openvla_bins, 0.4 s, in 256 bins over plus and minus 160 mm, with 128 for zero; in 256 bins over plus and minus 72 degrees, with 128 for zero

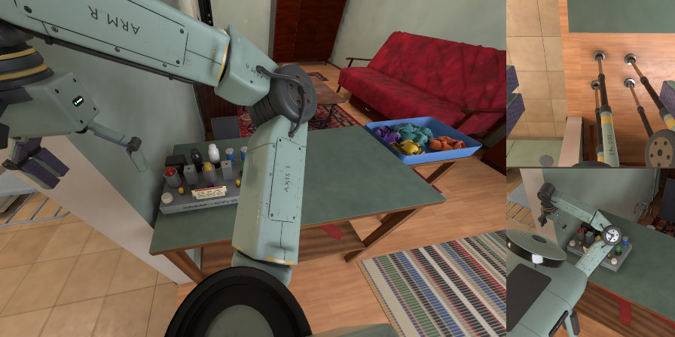R -253 9 284, 0 70 71, 98 -13 13, 120. Base. Camera 529, 0 -70 -71

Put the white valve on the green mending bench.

128 128 128 128 128 128 255 143 112 128
